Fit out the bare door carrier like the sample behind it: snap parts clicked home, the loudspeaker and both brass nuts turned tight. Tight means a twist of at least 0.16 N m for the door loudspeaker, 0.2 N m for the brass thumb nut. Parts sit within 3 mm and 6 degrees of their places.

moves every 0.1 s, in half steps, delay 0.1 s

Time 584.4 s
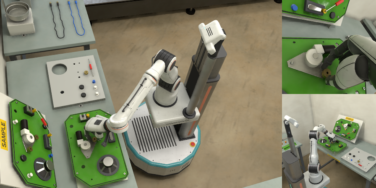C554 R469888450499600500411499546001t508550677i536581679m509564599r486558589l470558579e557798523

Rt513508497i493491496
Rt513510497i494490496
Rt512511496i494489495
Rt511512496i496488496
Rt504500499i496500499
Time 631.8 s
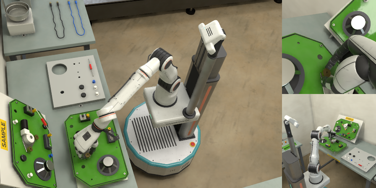C554 R462888426499600500421499439009t521545676i522588678m510563598r486559588l469557579e552798525

Rt501496500i500505500
Rt497497500i502503500
Rt490500500i508500500
Rt484505500i514495500
Rt484508500i515492500
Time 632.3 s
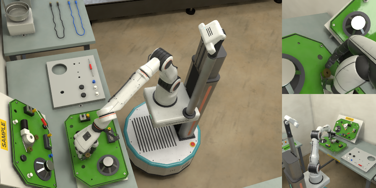C554 R463888426499600500421499439014t514542676i528591678m510563598r486559588l469557579e552798525

Rt491509499i509492499
Rt501510499i501491499
Rt507512499i495489498
Rt509511499i493488497
Rt510507499i495492497
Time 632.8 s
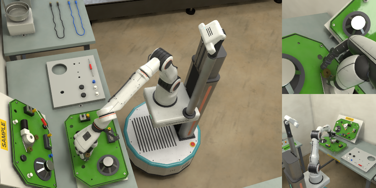C554 R463888426499600500421499439000t505553676i538580678m510563598r486559588l469557579e552798525

Rt511506499i495493497
Rt512506498i495493496
Rt512507497i494492496
Rt512508497i493492496
R502498502t512509497i493491496
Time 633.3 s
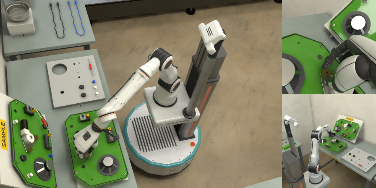C554 R462888426499600500421499439004t511549676i533584678m510563598r486559588l469557579e552798525

Rt512511497i494490497
Rt511512496i495489496
hold
Rt503499500i498502500
Rt501496500i499505500
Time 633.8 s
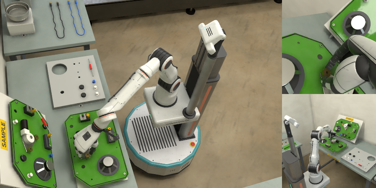C554 R462888426499600500421499439009t521545676i522587678m510563598r486559588l469557579e552798525

Rt500496500i501504500
Rt494498500i506502500
Rt487503500i513498500
Rt483507500i515493500
Rt487509499i511491499
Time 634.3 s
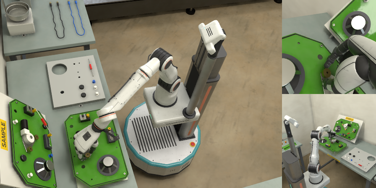C554 R463888426499600500421499439012t511543677i533590678m510563598r486559588l469557579e552798525

Rt496509499i503491499
Rt505511499i497490498
Rt509512498i494489497
Rt510507500i495492498
Rt510506500i495492498
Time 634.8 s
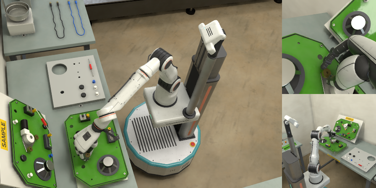C554 R463888426499600500421499439000t505554676i538580677m510563598r486559588l469557579e552798525

Rt511506499i495493497
Rt511507498i494492497
Rt512508497i493492496
Rt513508497i493491496
Rt513510496i494491496
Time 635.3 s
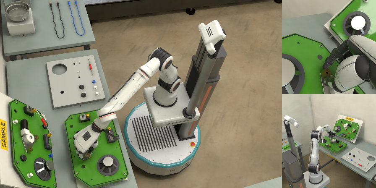C554 R462888426499600500421499439005t511548677i531585678m510563598r486559588l469557579e552798525

Rt512511496i495489496
Rt510513496i496489496
Rt504500500i497501500
Rt502497500i499504500
Rt501496500i500505500
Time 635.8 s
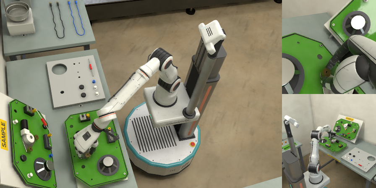C554 R462888426499600500421499439010t521544677i522589678m510563598r486559588l469557579e552798526

Rt497497500i504503500
Rt489501500i510499500
Rt484506500i515494500
Rt485509500i514492500
Rt493509499i507492499
